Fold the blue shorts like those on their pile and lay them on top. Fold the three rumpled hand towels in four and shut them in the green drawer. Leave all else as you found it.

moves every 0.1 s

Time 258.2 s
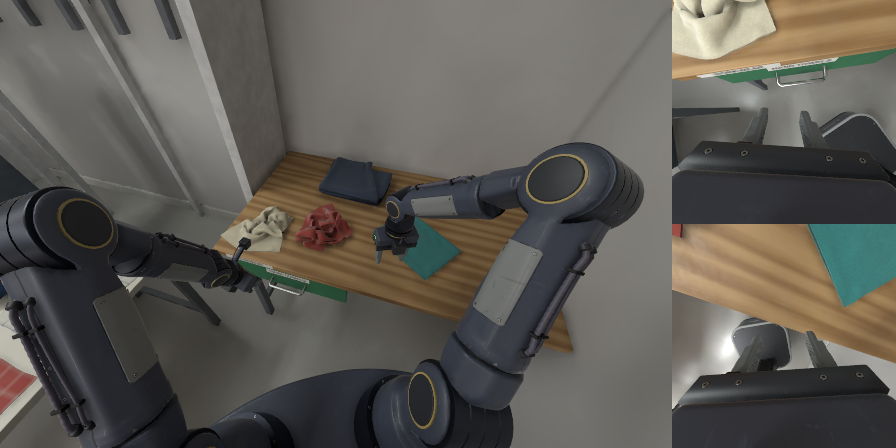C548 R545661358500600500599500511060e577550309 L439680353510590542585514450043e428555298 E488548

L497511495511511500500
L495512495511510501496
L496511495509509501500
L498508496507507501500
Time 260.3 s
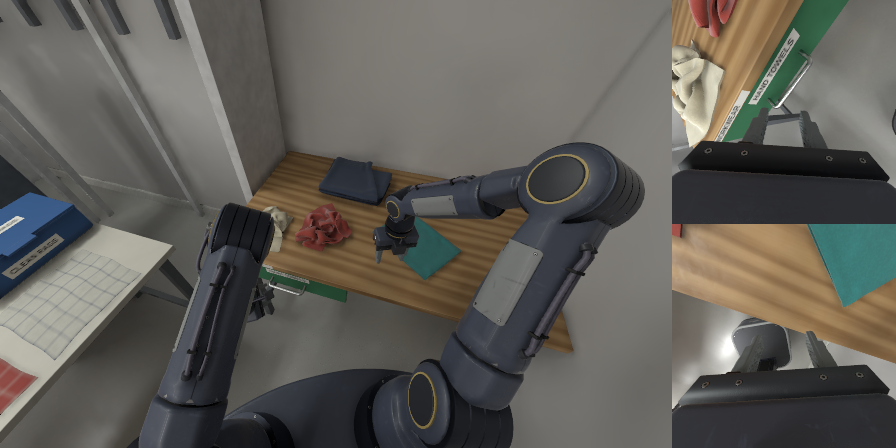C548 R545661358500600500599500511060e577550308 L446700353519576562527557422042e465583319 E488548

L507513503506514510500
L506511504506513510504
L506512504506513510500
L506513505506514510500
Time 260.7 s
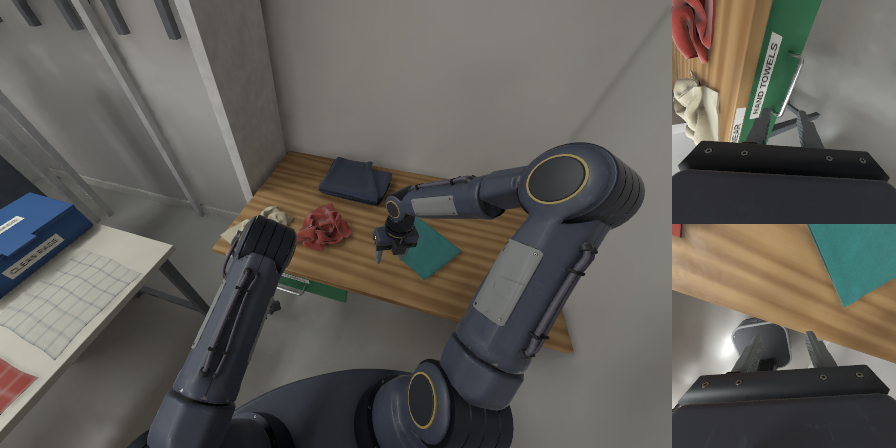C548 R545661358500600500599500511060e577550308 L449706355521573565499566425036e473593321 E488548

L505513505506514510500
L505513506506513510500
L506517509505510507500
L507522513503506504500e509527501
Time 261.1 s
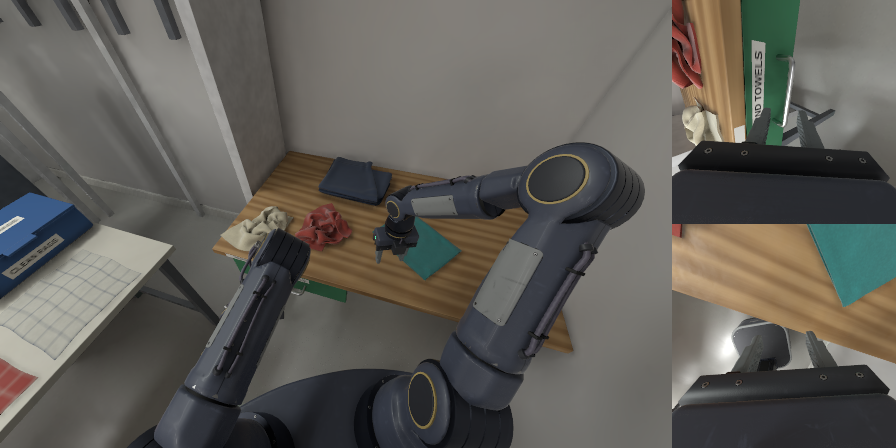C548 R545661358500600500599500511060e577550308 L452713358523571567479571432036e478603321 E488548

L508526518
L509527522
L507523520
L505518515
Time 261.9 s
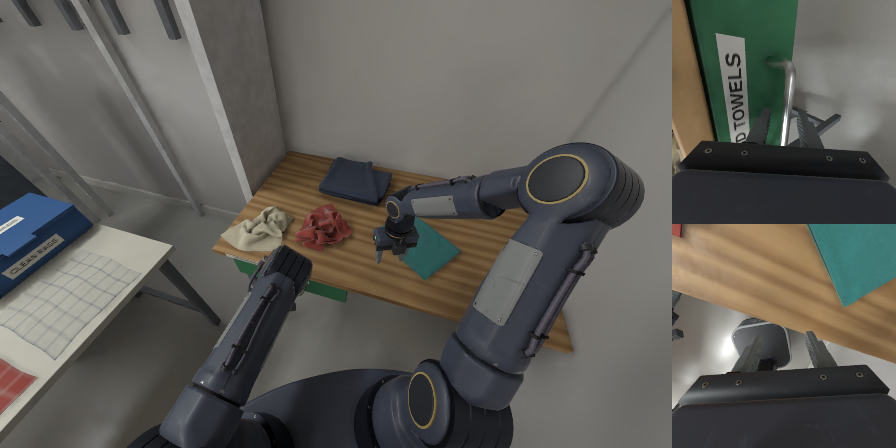C548 R545661358500600500599500511060e577550308 L457729372523571567478571433036e478618322 E488548

L501504504
hold
L500499499
hold
L500499499500500500463
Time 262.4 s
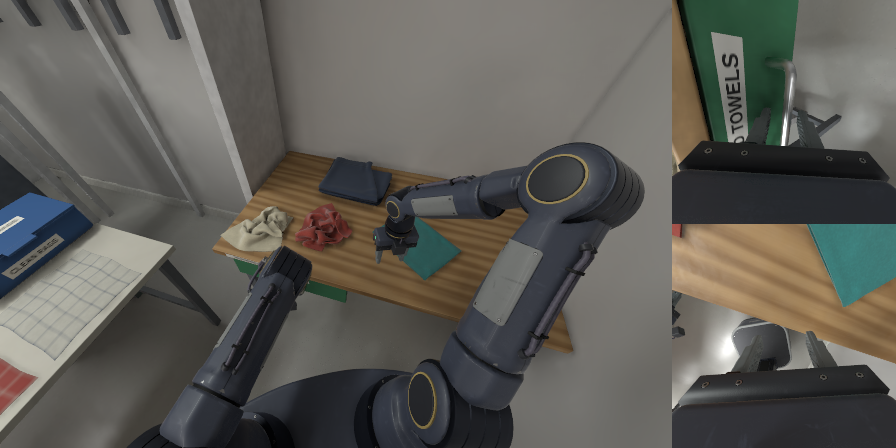C548 R545661358500600500599500511060e577550308 L457730373523571567478571433036e478619322 E488548

L499500498
L499501498
L499501498
hold
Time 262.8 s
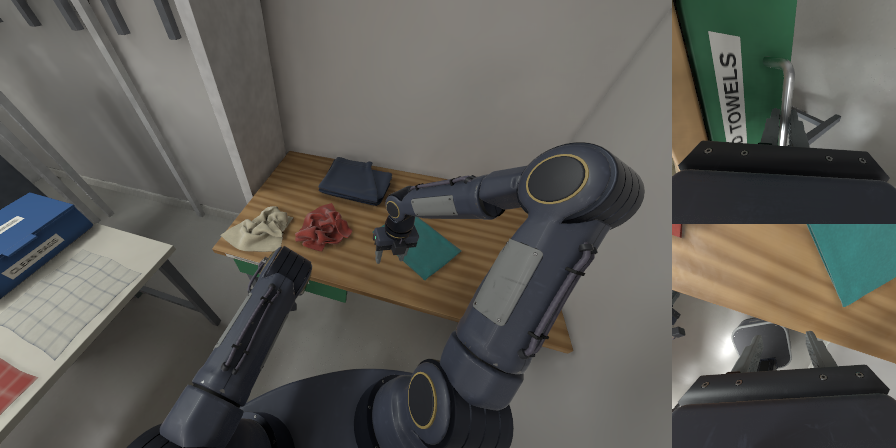C548 R545661358500600500599500511060e577550308 L457730373523571567478571433012e478619322 E488548

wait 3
L499500496
L498500493
L496500488
L494499483
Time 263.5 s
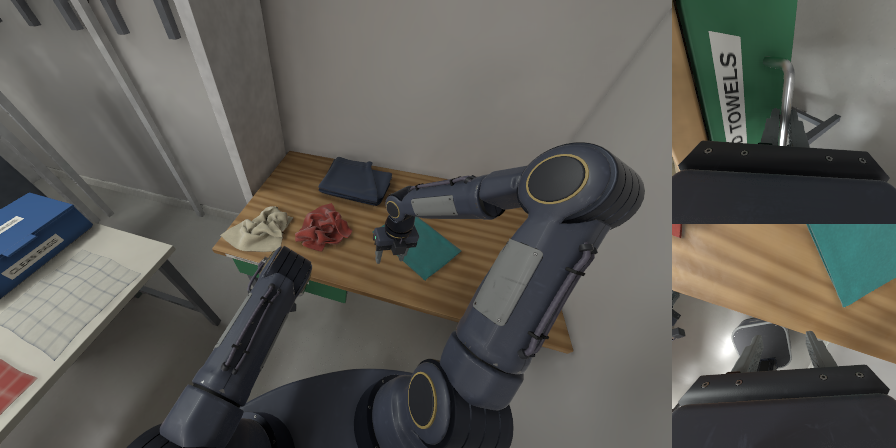C548 R545661358500600500599500511060e577550308 L457730371523571567478571433012e477619322 E488548

L492499476500501501500
L491499473
L490499472
L490499471
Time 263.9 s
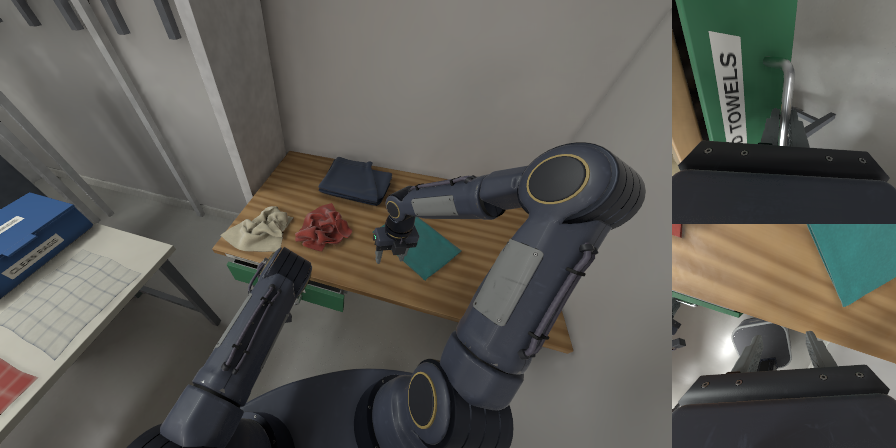C548 R545661358500600500599500511060e577550308 L454730362523570567478571433012e477620322 E488548

L489499470
L489499471e501509499
L489500471e498509500
L489500471e488506503
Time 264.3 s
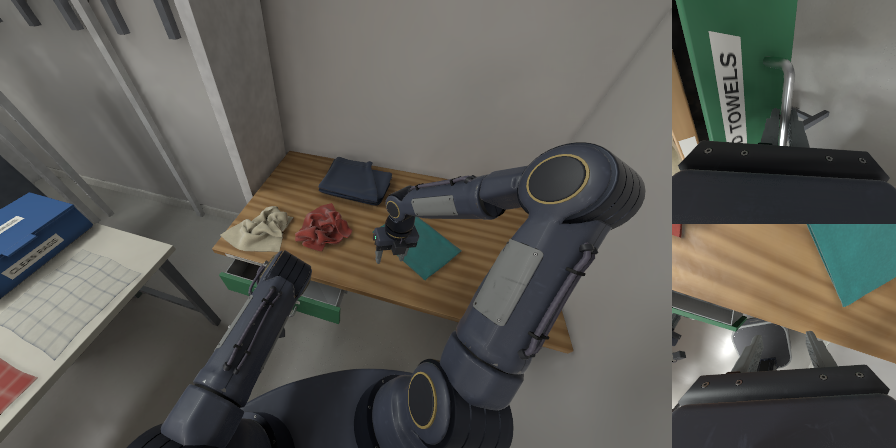C548 R545661358500600500599500511060e577550308 L450730350523570567478571433012e477623322 E488548

L489500470e482503505
L489500470e482506504
L488500469e480507504
L488500471e476507504
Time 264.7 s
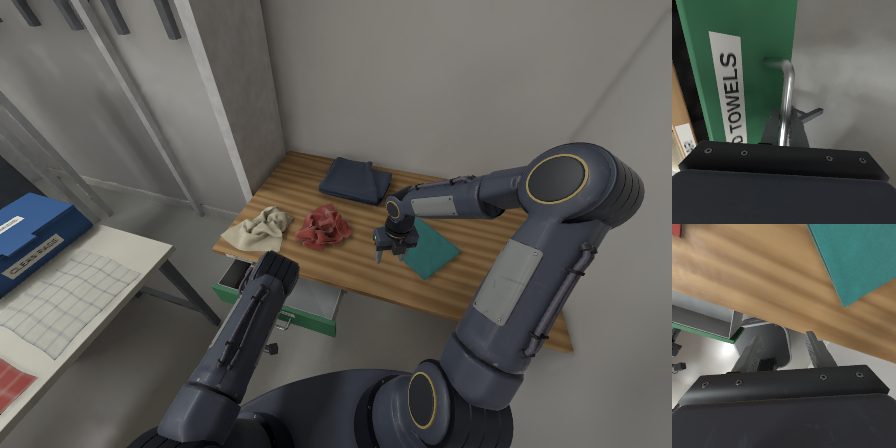C548 R545661358500600500599500511060e577550308 L447730340523570567478571433012e469625324 E488548

L489500471e477508503
L488501471e477510502
L488500471e473510501
L489500472e478511500
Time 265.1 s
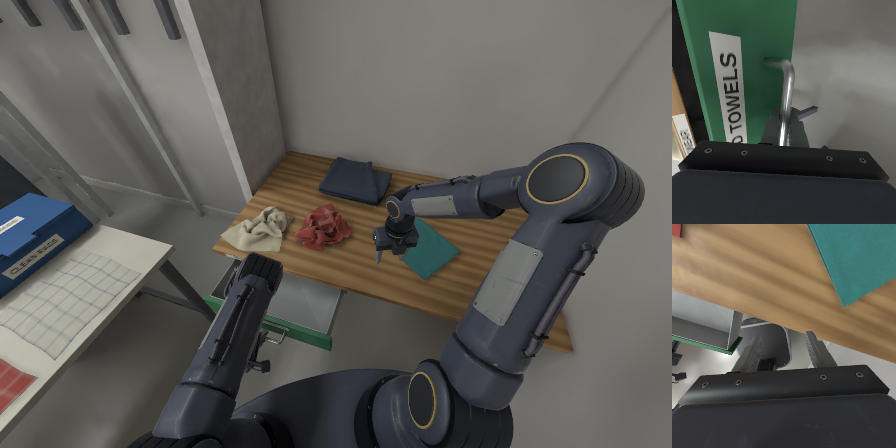C548 R545661358500600500599500511060e577550308 L442730327524570567478571433012e459628326 E488548

L490500477e481510499
L492500483e484507499
L494500490
hold
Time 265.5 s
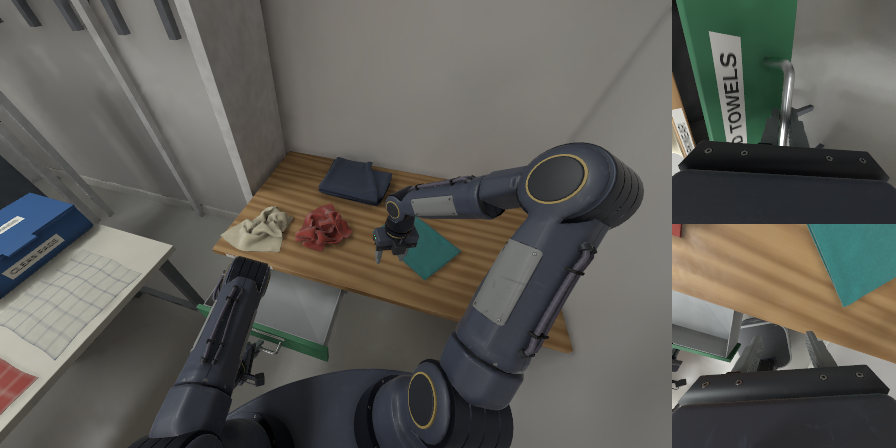C548 R545661358500600500599500511060e577550309 L440730320524570567478571433012e453631326 E488548

hold
hold
L496500495499500502500
L495501491498500502500
L494501487497500502500
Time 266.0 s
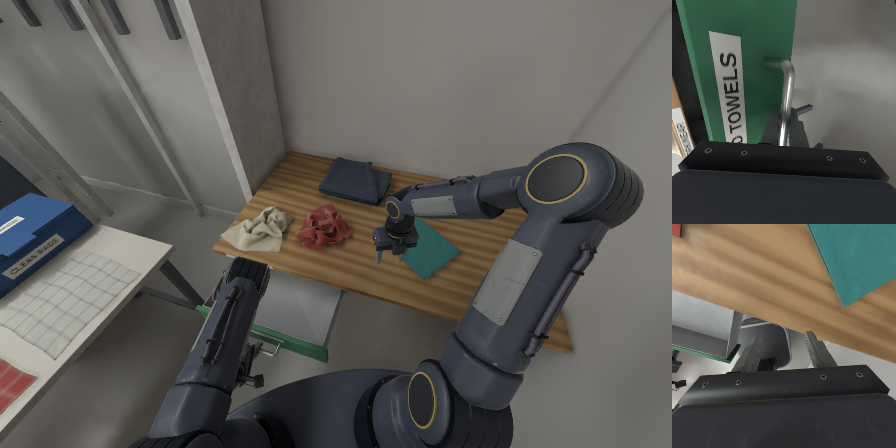C548 R545661358500600500599500511060e577551309 L440730319524571566478570432012e452632326 E488548

L494501487496500502500
L494501486496500503500e497500500
L495501487496500503500e493498500
L495501487e490498501
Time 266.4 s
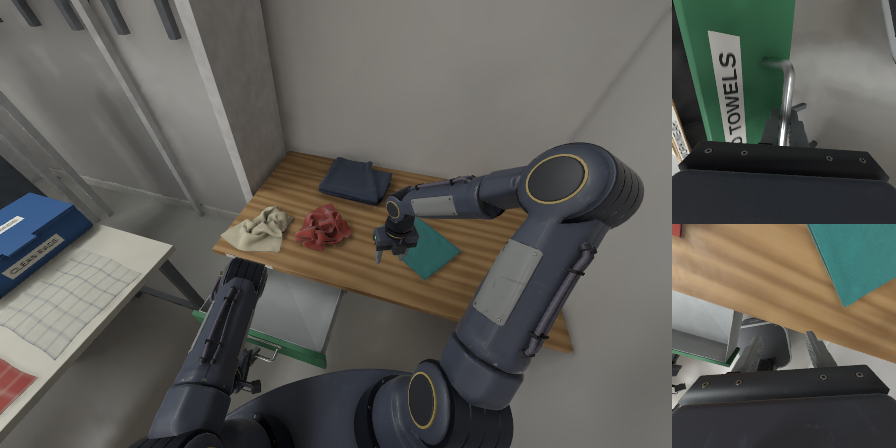C548 R545661358500600500599500511060e577550309 L438730315522574564477568430012e450632326 E488548

L495501487497501502500e491498501
L496501491497501502500e494498500
hold
L499501498
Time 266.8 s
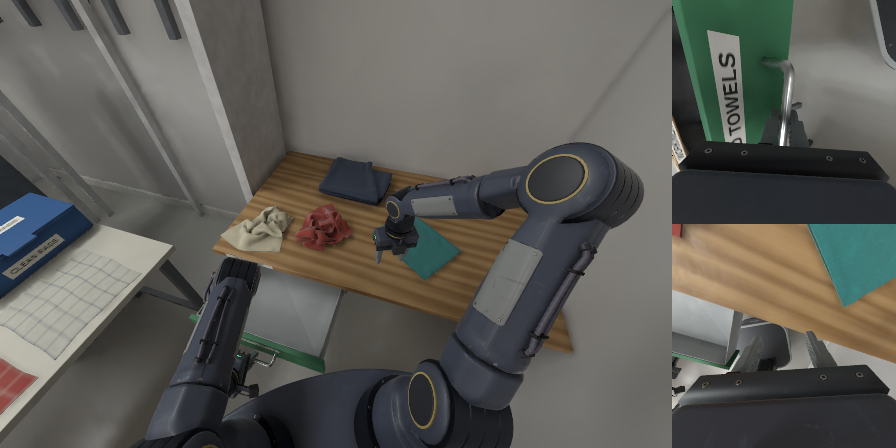C548 R545661358500600500599500511060e577550309 L437731311522576561477565428012e447632326 E488548

hold
hold
L497501493498500502500
L495501488497500502500
L494501484496500503500
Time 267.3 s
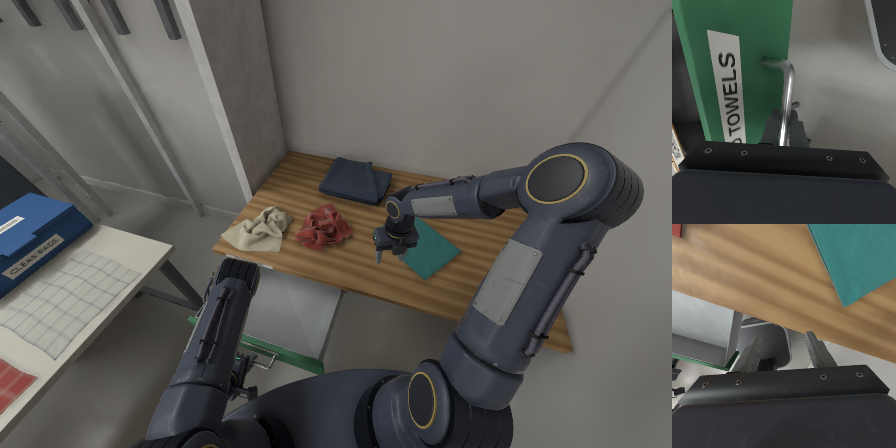C548 R545661358500600500599500511060e577550309 L436731309521577560476564426012e447632326 E488548

L494501485496501503500
L494501485496501503500
L494501486
L496501490498500502500
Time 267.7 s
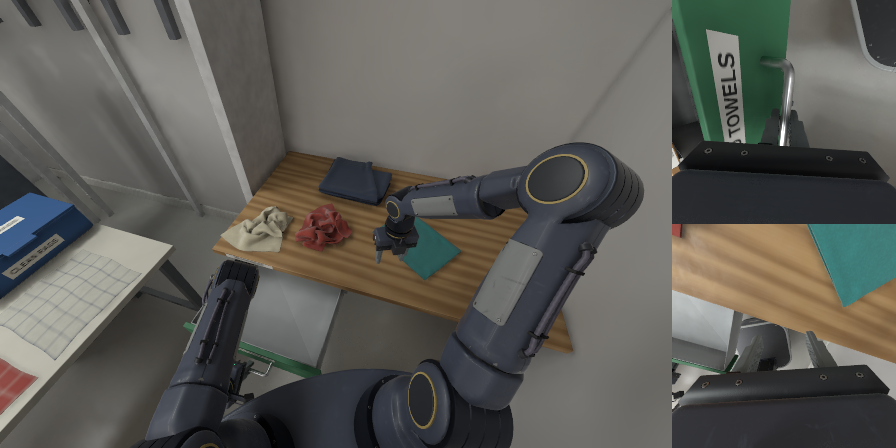C548 R545661358500600500599500511060e577550309 L435731304520580557476560424012e446634325 E488548

hold
L498501498
hold
L498501497
L496501493498501502500e499500500
L495502489497501502500e493499500
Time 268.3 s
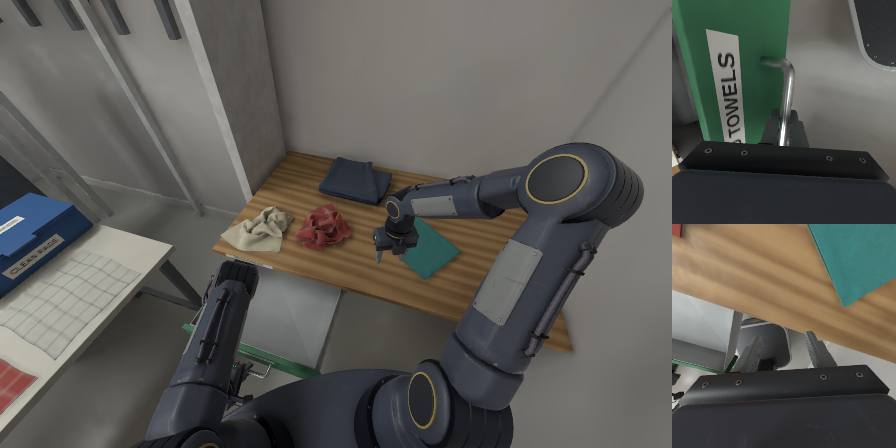C548 R545661358500600500599500511060e577550309 L434731303520580556475560424012e445634325 E488548

L494502486496501503500e489498500
L494502486496500503500e489498500
L494502486496500503500
L494502487496501503500
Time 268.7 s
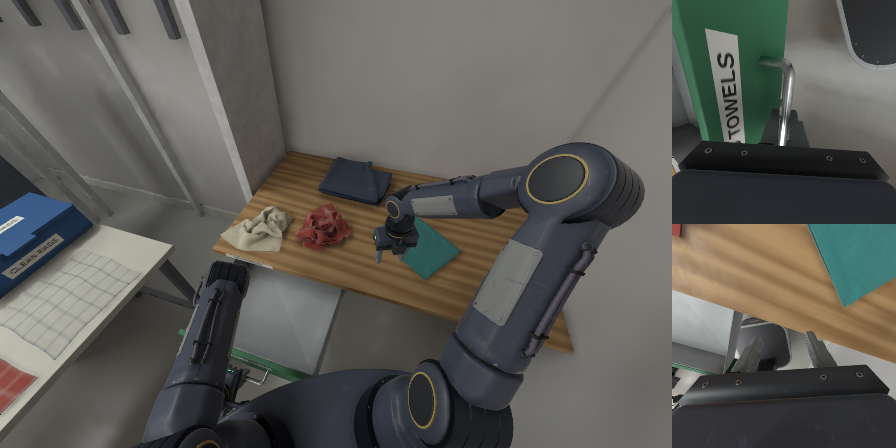C548 R545661358500600500599500511060e577550309 L433731298519583553475556421012e440634325 E488548

L496502491
L497502495
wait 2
L498502498499501502504
hold
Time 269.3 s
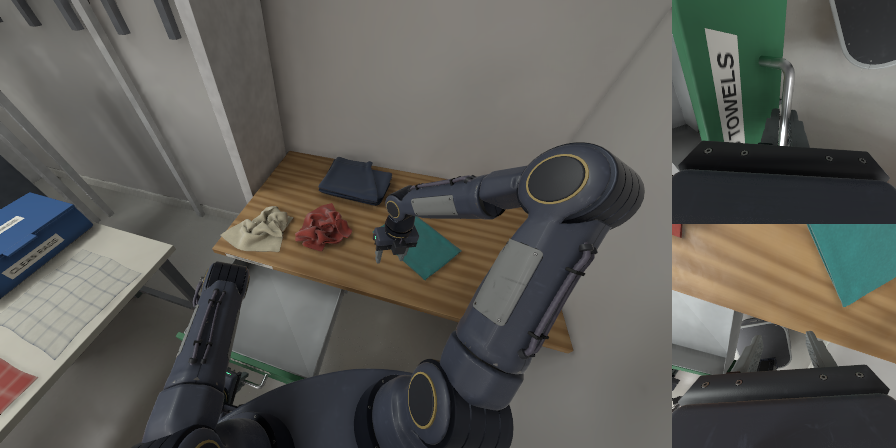C548 R545661358500600500599500511060e577550309 L432731296518584551474554420012e440634325 E488548

L498502499499500502515
L499502499499500502512
L499502500500501502527
L501500500500501501500
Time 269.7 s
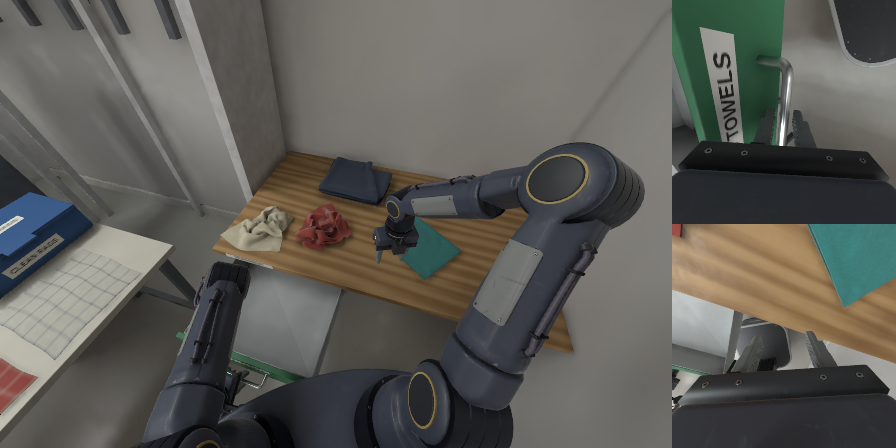C548 R545661358500600500599500511060e577550309 L432731296517585550473553420024e441634325 E488548

hold
L500500500
hold
hold
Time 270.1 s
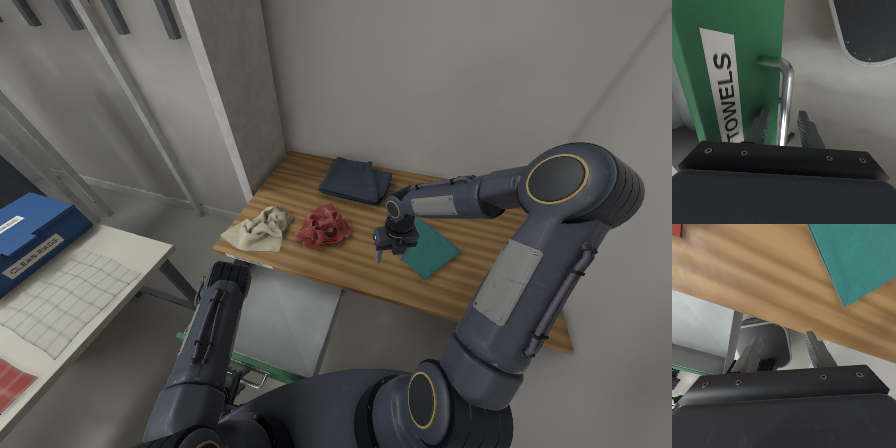C548 R545661358500600500599500511060e577550309 L432731296517585550473553420039e441634325 E488548

L499495496
L496488489
L495481485500500500504
L495477485
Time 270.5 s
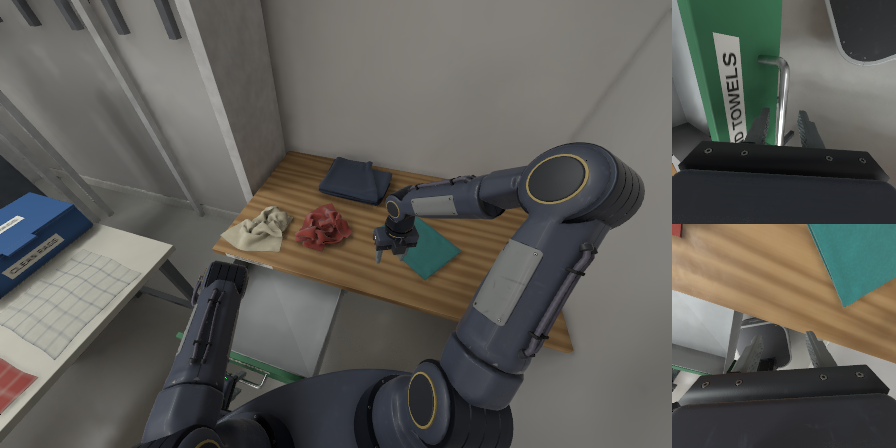C548 R545661358500600500599500511060e577550309 L431727293517585550473553420039e440634325 E488548

L496474489497498499503
L497473495492496499500
L499471500488494499500
L500469504486493498500
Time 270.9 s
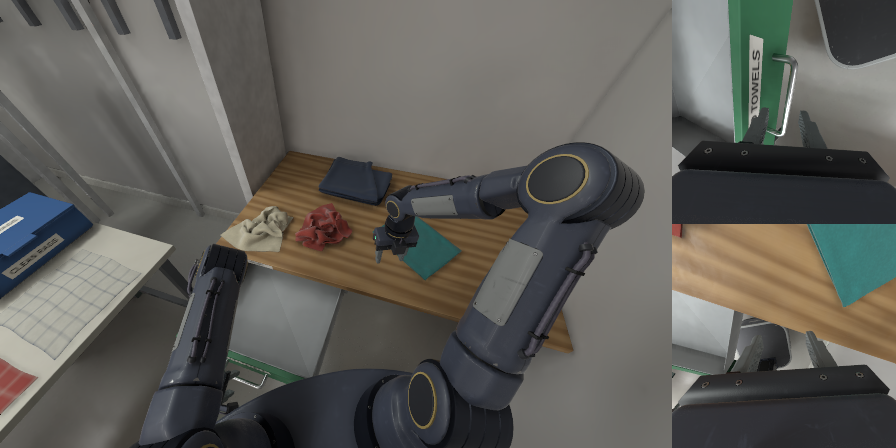C548 R545661358500600500599500511060e577550309 L430714291515590540479542412042e442621327 E488548

L500467506485492498504
L500467508485492498500e533425491
L501466510485492499506
L501468511485492499500
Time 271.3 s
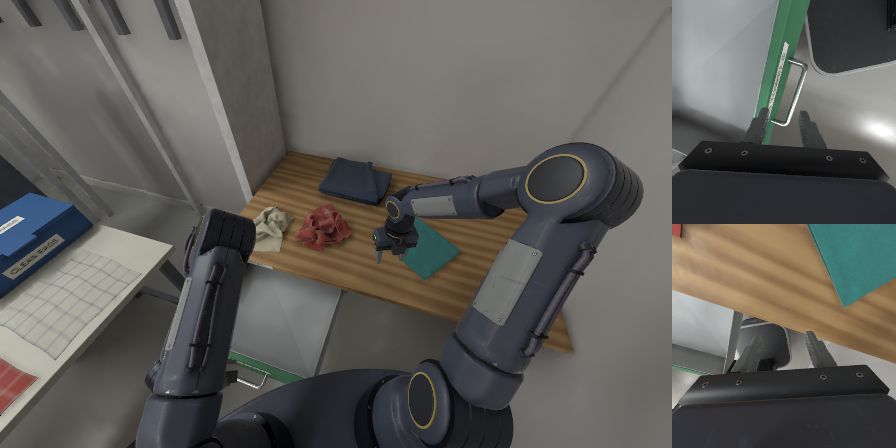C548 R545661358500600500599500511060e577551309 L430701294514597521491523403046e454590324 E488548

L501469512485492498508e518429467
L501472513485493498500e514443467
L501472516487491500500e518456468
L502474518490489501500e525471475
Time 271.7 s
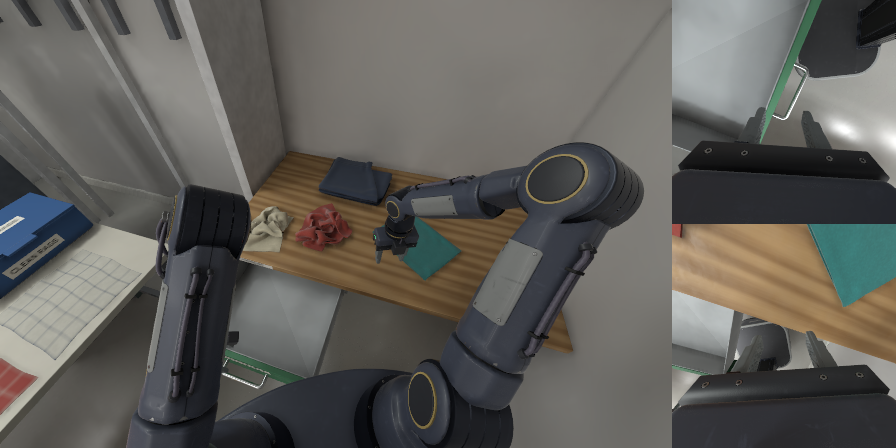C548 R545661358500600500599500511060e577550309 L431690300514599505501505400050e461565310 E488548

L504476520493486502504e532484480
L505476523496484503500e536491482
L506477527498483503500e538496483
L507478530499483503500
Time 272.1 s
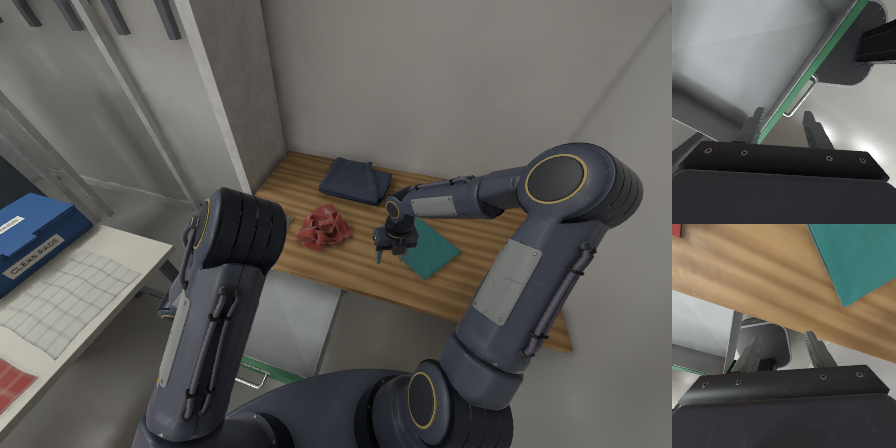C548 R545661358500600500599500511060e577550309 L433679311509600501525499403054e475560302 E488548

L508480533499483503503
L509481535499483504500
L510484538499483504500
L511485540499483503500
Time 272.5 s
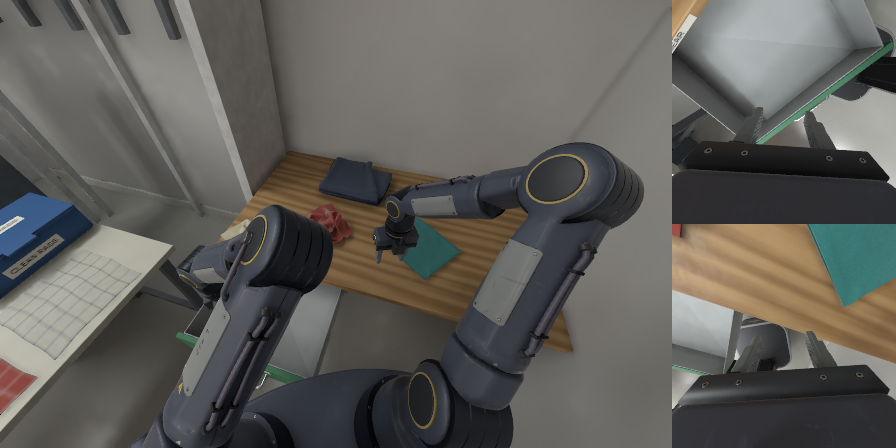C548 R545661358500600500599500511060e577550309 L437671327503600501547500412057e489563297 E488548

L509489534499485502503
L507492526499489502500
L505496516500493502500
L502498506
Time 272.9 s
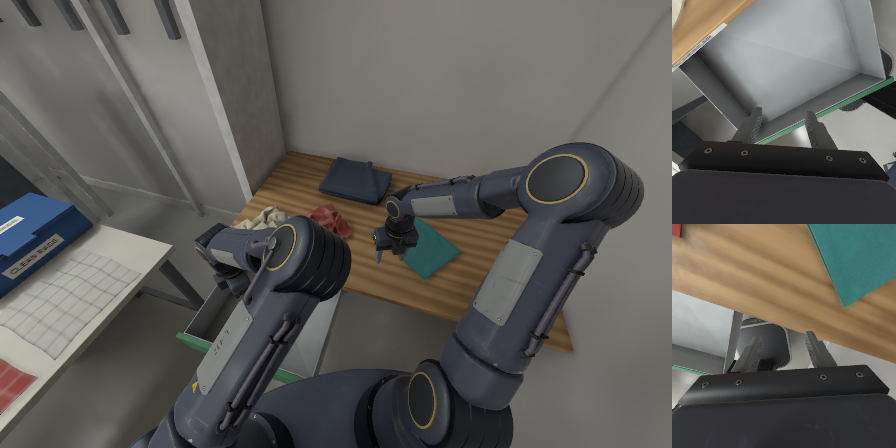C548 R545661358500600500599500511060e577550308 L440668337499600500559500419060e494569297 E488548

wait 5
L499500499
hold
hold
hold
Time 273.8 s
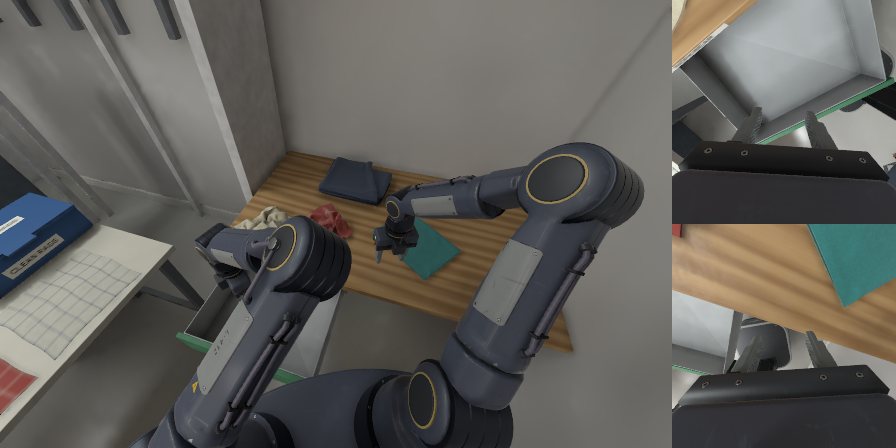C548 R545661358500600500599500511060e577550309 L440669337500600500559500419060e494569297 E488548

B503498496
B512494484
B524487467
B535480450
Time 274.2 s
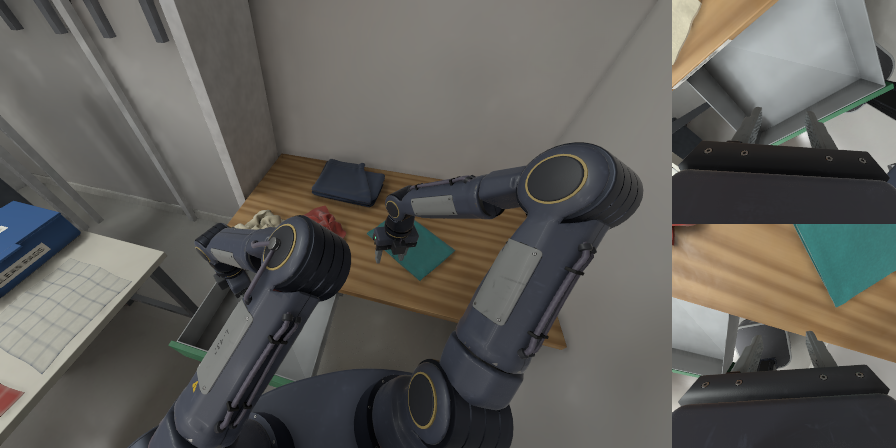C548 R545660359500600501599500511060e577551310 L440668338500600501559501419060e495569299 E488548

B543475440
B547473434
B547473433
B543475438
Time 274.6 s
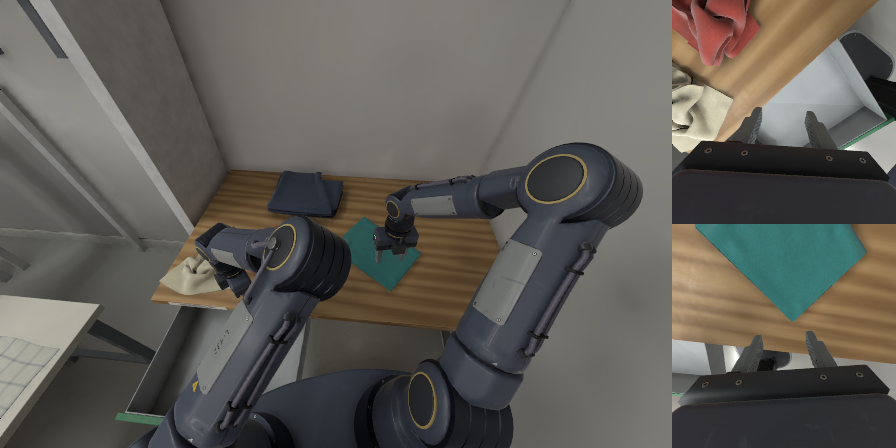C548 R545661358500600500599500511060e579551309 L440669337500600500559500419060e497569300 E488548

B536479449
B526485463
L498499497 B513492481
hold
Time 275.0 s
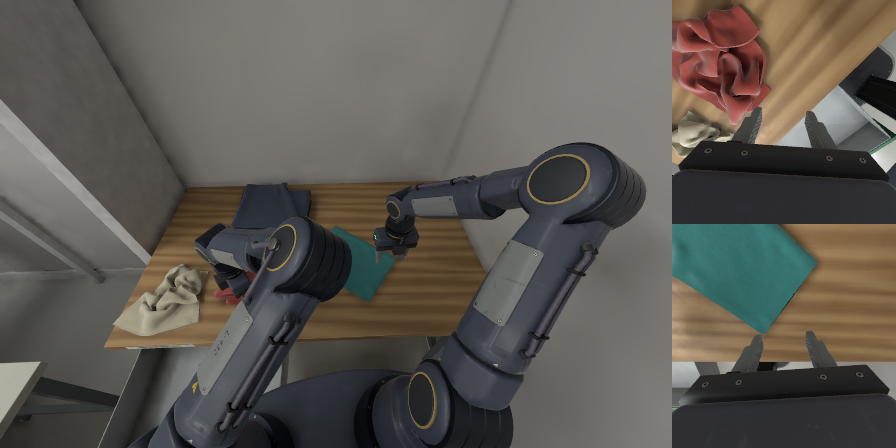C548 R545661357500600500599500511060e576550307 L440669336499600500559500419060e494569296 E488548

hold
hold
hold
hold
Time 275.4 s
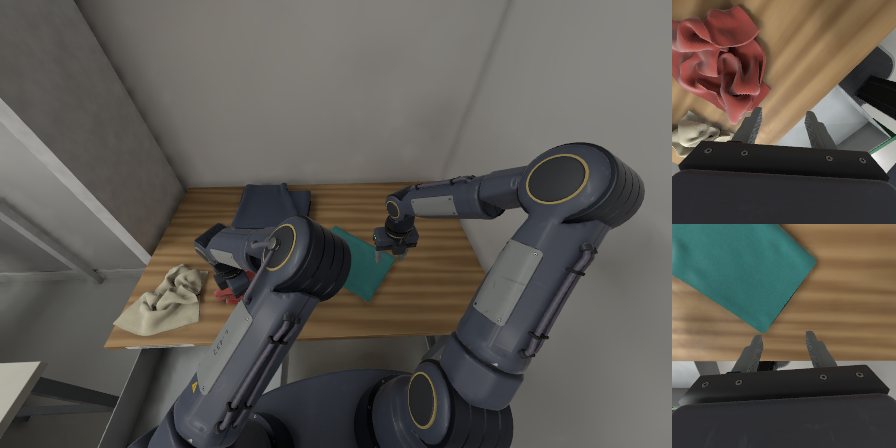C548 R545661358500600500599500511060e577550309 L440668336500600500559500419060e494569297 E488548

hold
hold
hold
L501501501
L503504504502501499500
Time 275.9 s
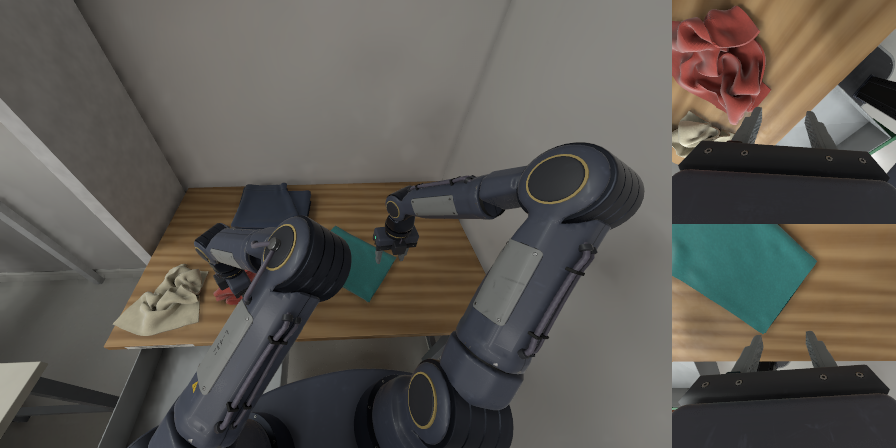C548 R545661358500600500599500511060e577550309 L440669337500600500559500419060e494569297 E488548

L507508507504502497500e494498503
L511511511505502496500e490495503
L516513515506502495500e489495504
L520515518508502495500e488495505
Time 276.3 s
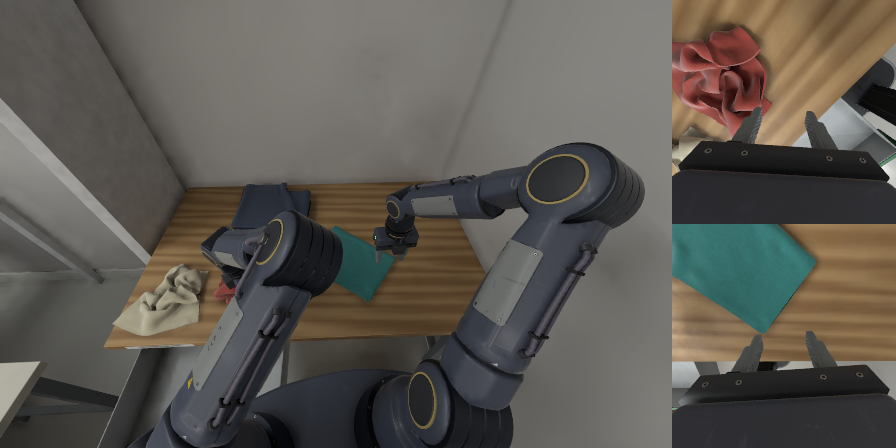C548 R545661358500600500599500511060e577550308 L445673342505600507557503418060e491567299 E488548

L524516521510502494500e485493505
L529516523511501493500e482493506
L533513525511500492500e480492505
L536510525511498492500e477492506
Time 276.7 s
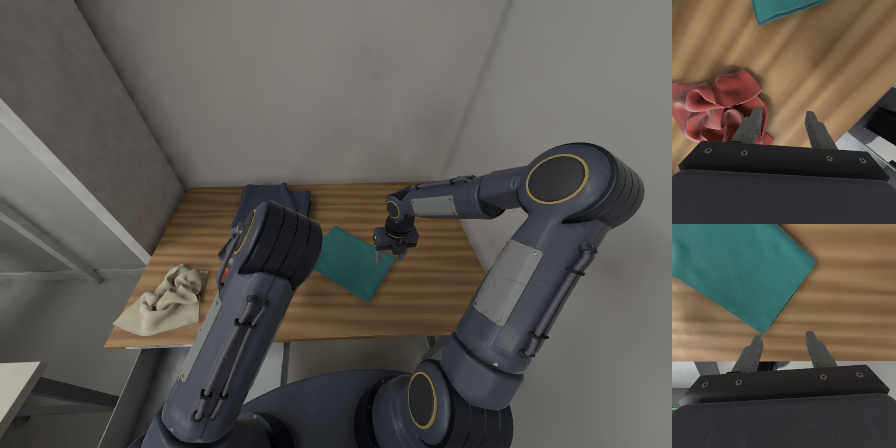C548 R545661358500600500599500511060e577550308 L455679350513597519556508417060e485565301 E488548

L539507526512496492500e476491505
L540502524512495493500e476491504
L541498522511494493500e474491504
L539494520509492494500e472492504
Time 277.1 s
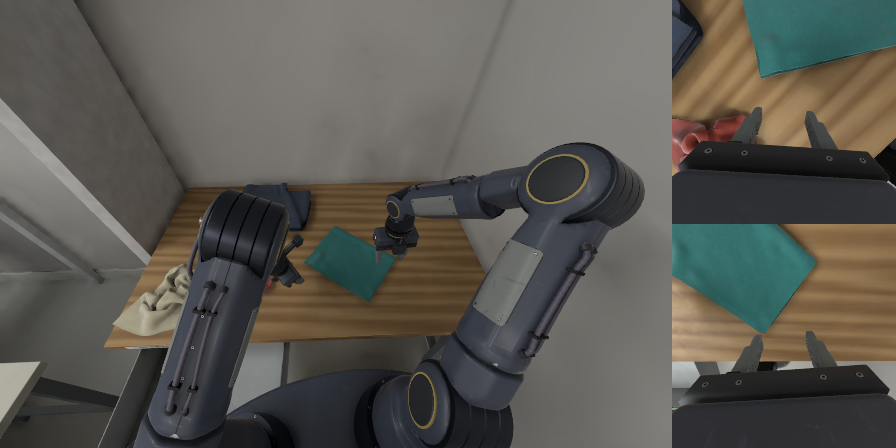C548 R545661358500600500599500511060e577550308 L474682362523590537563515424060e475561303 E488548

L531494518507490496500e473495505
L523495517505489499500e472499507
L512497513501488503500e473503509
L506498507497487505500e473505510
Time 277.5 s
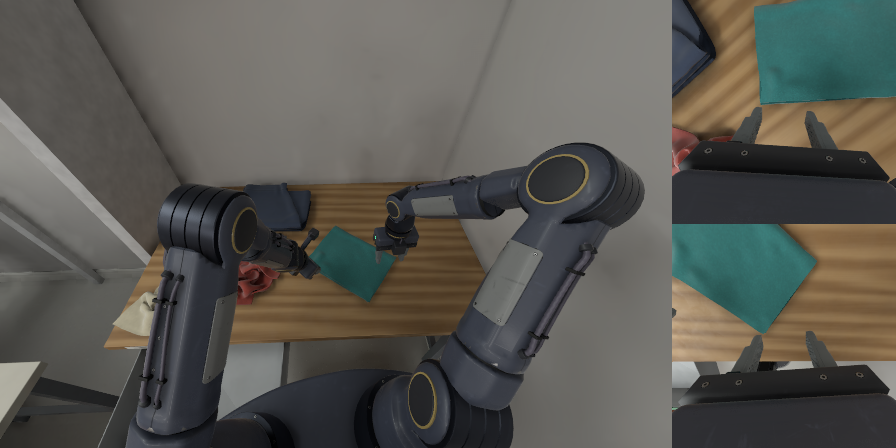C548 R545661358500600500599500511060e577550308 L484680369517587546574519436060e463560305 E488548

L503498499494488506500e474506509
L503498492491490506500
L502496488488492505500
L502493484486493504500
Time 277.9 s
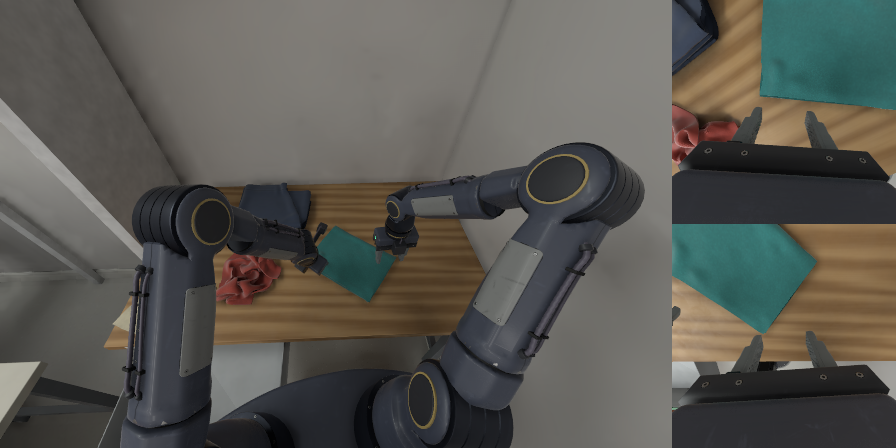C548 R545661358500600500599500511060e577550308 L486679367503593536582519445060e453562309 E488548

L501491482485495503500e476507506
L500490481486497502500e477508505
L499490482486499501500e479507504
L501489483487500500500e483506503
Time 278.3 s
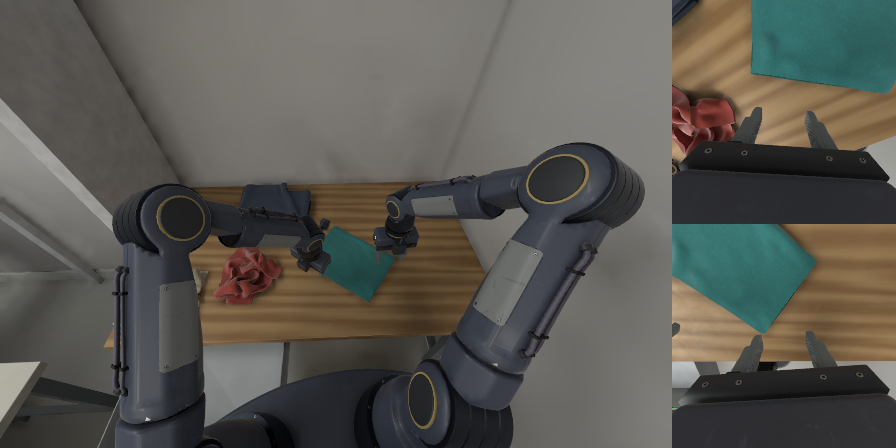C548 R545661358500600500599500511060e577550308 L486675360498599516584510446060e444565310 E488548

L501489485489501499500e486505503
L501490487491501499500e489505502
L500491489492501499500
L501494493495501499500
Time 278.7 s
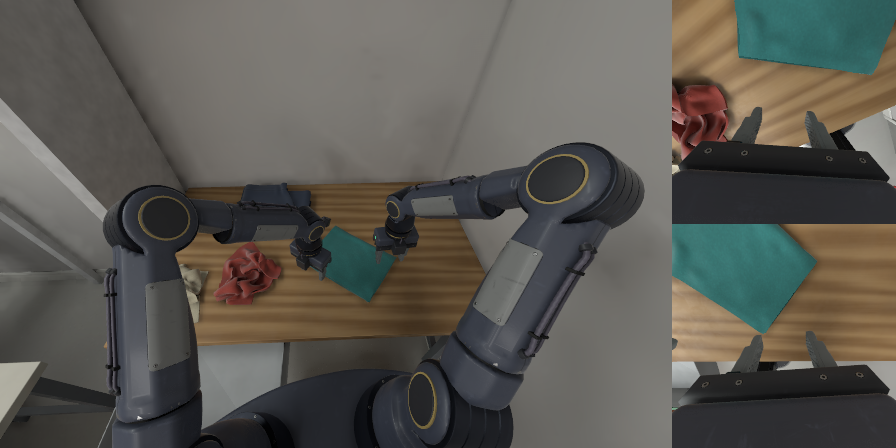C548 R545661358500600500599500511060e577550308 L487671354499600502583502444060e440566311 E488548

L500497496
hold
hold
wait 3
L500499500
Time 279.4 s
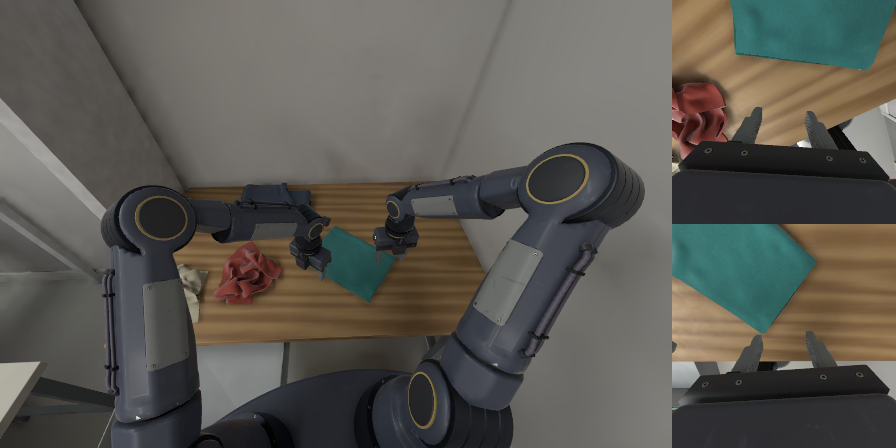C548 R545661358500600500599500511060e577550308 L487671354500600501583500444060e439566311 E488548

hold
hold
hold
R499500502500496500500 L501499499
R499501505500491500500 L502500500
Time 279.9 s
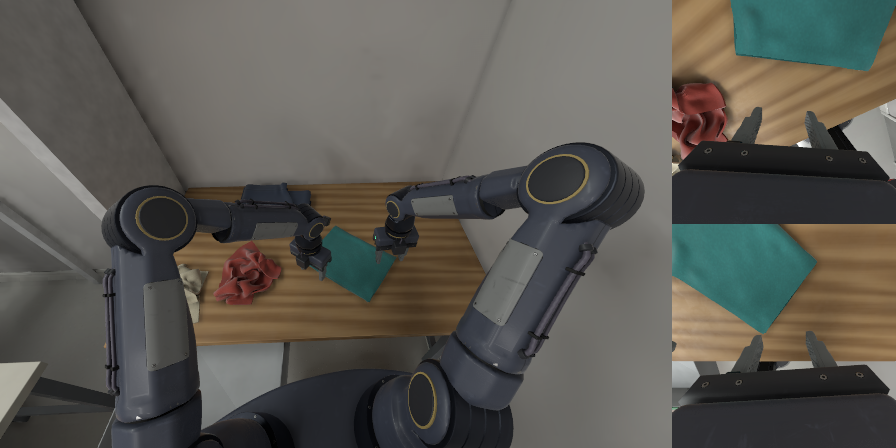C548 R545661358500600500599500512060e577551309 L487671354500600501583500444060e439566311 E488548

R499503509500486500500 L504501502
R499503511500483500500 L504501502
R498503512500481500500 L505501502
R498503512500481500500 L505501502
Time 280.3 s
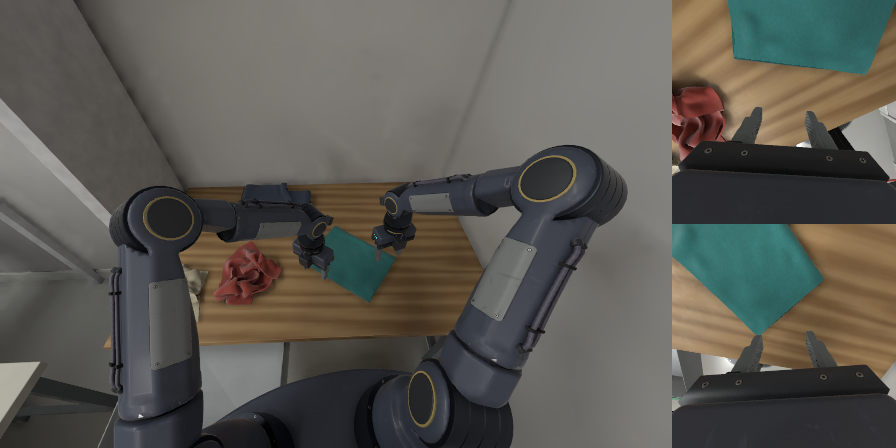C548 R545662363500600500595500532060e578554312 L489671355500600501583500444060e441568312 E488548

R498504512501481500500 L505502502
R498504512501481500500 L504502502
R497504511500481500500 L504502502
R497504511500481500500 L505502502
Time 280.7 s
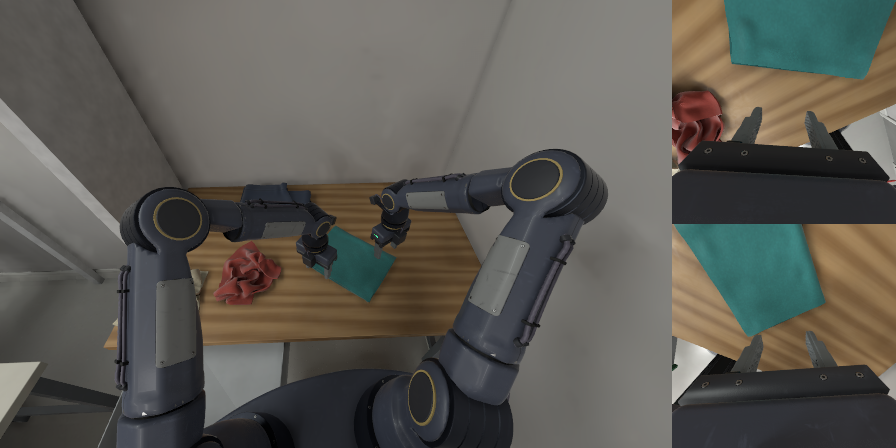C548 R544664369500600500580500560060e578558317 L491672356500600501583500444060e443569313 E488548

R497505510501481500500 L505503502
R496504510501481500500 L504502502
R496504510500482500500 L504503502
R497505510500482500500 L504503502
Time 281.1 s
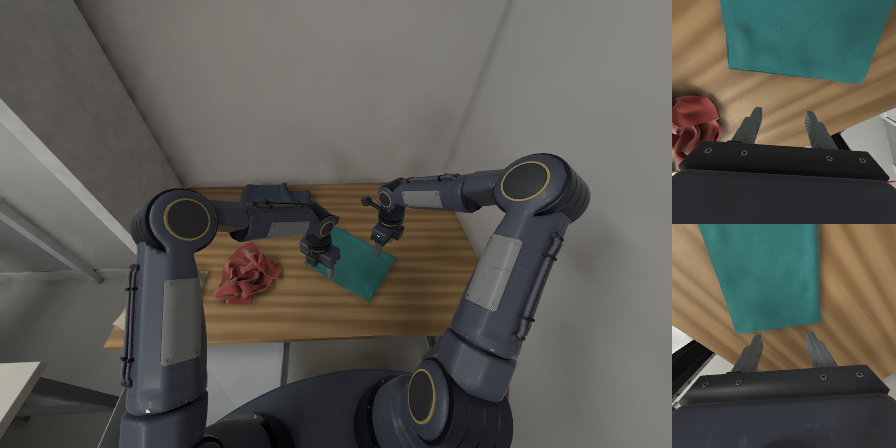C548 R543667374499600500561500580060e579562321 L494674358500600501583500444060e445571315 E488548

R497506510500481500500 L504503502
R497505510501481499500 L504502503
R497505509501481500500 L505503502
R496505510500481500500e503515510 L505504502
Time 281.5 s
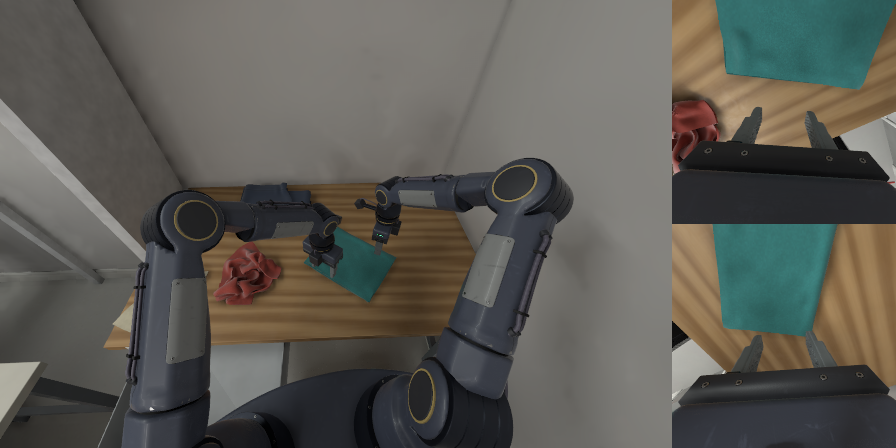C548 R542669378500600500536500593060e579567324 L496675359500600500583500444060e447573316 E488548

R497506510500481500500 L504504502
R496506509500481500500 L504503502500499500500
R496506509501481500500 L504503502
R495506509501481500500 L504504502
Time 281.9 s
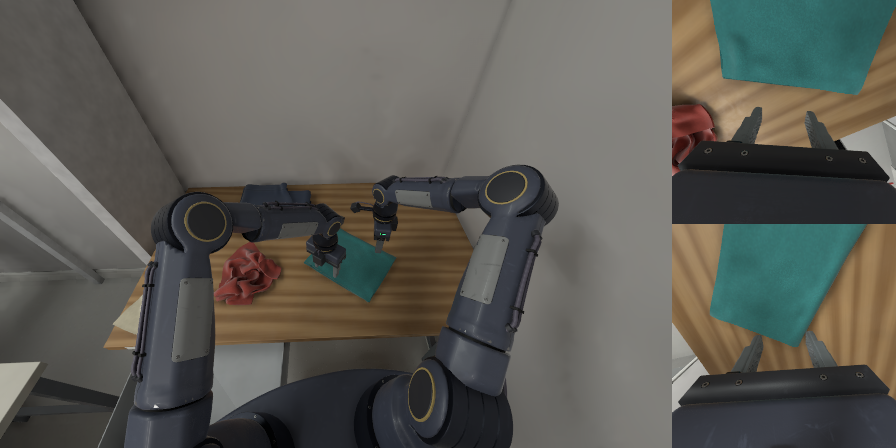C548 R541672383499600500509500600060e580573328 L498677360500600500583500445060e449575317 E488548

R496506509500481500500 L504505502
R496506508500481500500 L504504502
R496507509500481500500 L505505503
R494508510501482500500 L505505503
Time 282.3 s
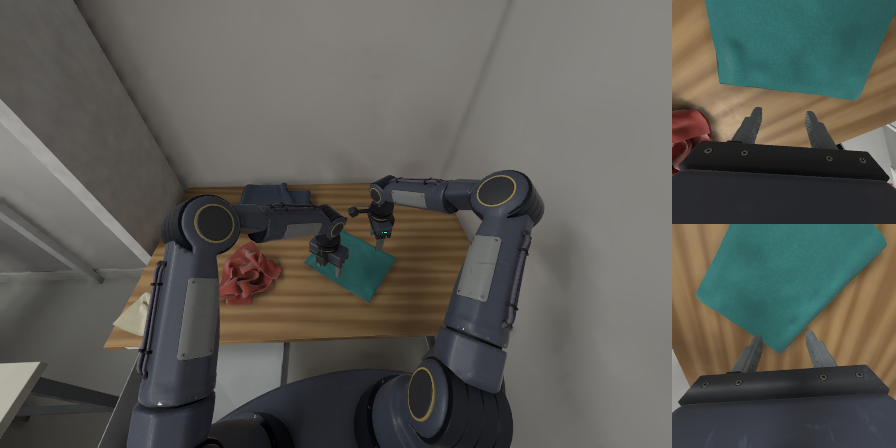C548 R540675386499600500485500599060e579578331 L499679361500600500583500445060e451577318 E488548

R492510512501482500500 L507507504
R491511513501481500500 L507508504
R490513514500481499500 L508509505
R489513513500481500500 L508510505
